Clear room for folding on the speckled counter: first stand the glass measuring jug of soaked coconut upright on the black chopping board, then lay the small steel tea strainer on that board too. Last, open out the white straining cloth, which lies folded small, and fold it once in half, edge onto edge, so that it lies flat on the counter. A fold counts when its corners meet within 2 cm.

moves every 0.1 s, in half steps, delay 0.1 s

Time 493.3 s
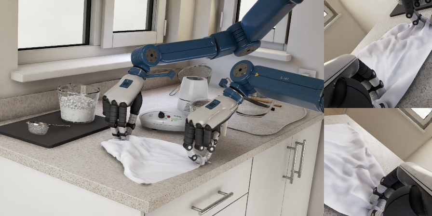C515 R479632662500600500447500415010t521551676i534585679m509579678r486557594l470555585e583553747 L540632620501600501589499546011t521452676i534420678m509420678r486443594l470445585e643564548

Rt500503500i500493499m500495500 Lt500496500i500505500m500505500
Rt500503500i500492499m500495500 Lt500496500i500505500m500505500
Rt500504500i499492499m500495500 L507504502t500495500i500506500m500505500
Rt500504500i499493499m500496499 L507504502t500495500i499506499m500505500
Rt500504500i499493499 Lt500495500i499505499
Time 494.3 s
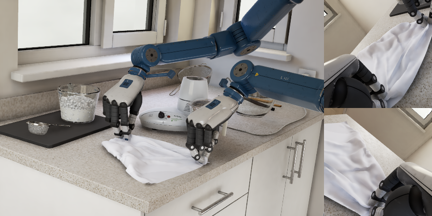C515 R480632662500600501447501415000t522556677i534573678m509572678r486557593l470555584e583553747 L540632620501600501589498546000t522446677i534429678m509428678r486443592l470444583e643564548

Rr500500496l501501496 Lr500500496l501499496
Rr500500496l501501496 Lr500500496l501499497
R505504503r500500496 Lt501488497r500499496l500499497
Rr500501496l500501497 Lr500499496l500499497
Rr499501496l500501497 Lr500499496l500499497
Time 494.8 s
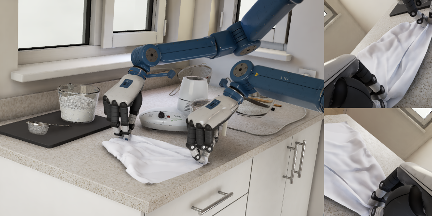C515 R480632662500600501447501415000t522556677i534573678m509572678r486557587l471556578e583553747 L540632620501600501589498546000t521446677i533430678m509429678r486443586l470443577e643564548

Rr499501496l500501497 Lr499499496l500499497
Rr499501497l500501497 Ll500499497
Rr500502497 Lr499498498
Rl500501498 Lr500498498
Rr500502499l500501499
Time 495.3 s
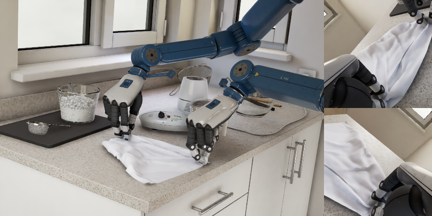C515 R480632662500600501447501415000t522556677i534573678m509572678r486559581l469558573e583553747 L540632620501600501589498546000t521446677i534429678m509429678r486441580l469441573e643564548

Rr499502499 Lr500498499
hold
hold
hold
hold
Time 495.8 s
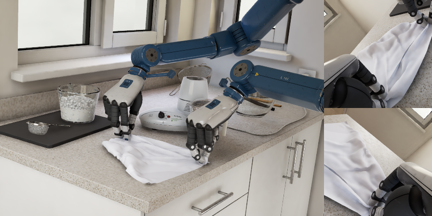C515 R480632662500600501447501415000t522556677i534573678m509572678r485561580l469559572e583553747 L540632620501600501589498546000t521446677i534429678m509429678r486439580l469441572e643564548

hold
hold
hold
hold
hold
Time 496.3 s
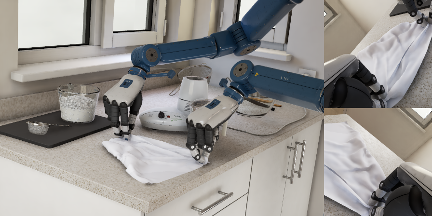C515 R480632662500600501447501415000t522556677i534573678m509571678r485561580l469559572e583553747 L540632620501600501589498546000t521446677i534429678m509429678r486439580l469441572e643564548

hold
hold
hold
hold
R504502501 L504502499
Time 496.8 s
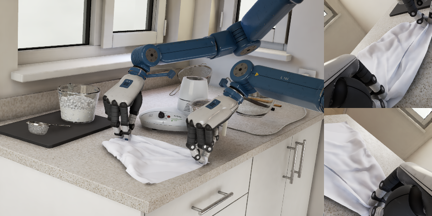C515 R480632662500600501447501415000t522556677i534573678m509571678r485561580l469559572e583553747 L540632620501600501589498546000t521446677i534429678m509429678r486439580l469441572e643564548

R502488500 L501486498500500502500e510512508
R499468496 L499468494503498503500e521524511
R495440489 L496442491505498505500e529532515
R492422484498500500500 L494426483508496506500e529530517
R483410475 L489416474508494506500e512510505
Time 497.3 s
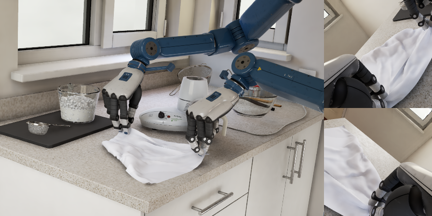C515 R478624661500600500447501415000t522556677i534573678m509571678r485561580l469559572e582551748 L539624619499600504589499546000t521446677i534429678m509429679r486439580l469441572e647568549

R480406468500500500500 L481410466505494505500
R473408459500502500500 L473410459503492505500
R468412455 L467414453503492503500e464456470
R467416451500502500500e428470485 L467418451505492503500e448422441
R466418447 L463416445505492503500e446408433
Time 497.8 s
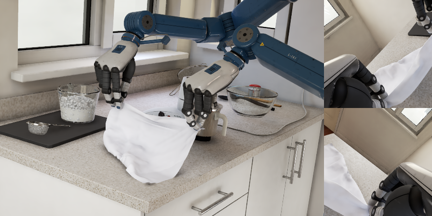C515 R472603652500600500446500416000t522556677i534573678m509571678r485561580l469559572e571546748 L533603610494599509586500552000t521446677i534429678m509429679r486439580l469441572e646565545

R463420445500502500500 L462420441504492501500e449400437
R463424445500502500500 L462424440504490501500e451388436
R460424442 L462426440503490503500e459388442
R460428440500502502500 L462428440502492501500e465394451
R458430439 L460430438502494501500e471410466
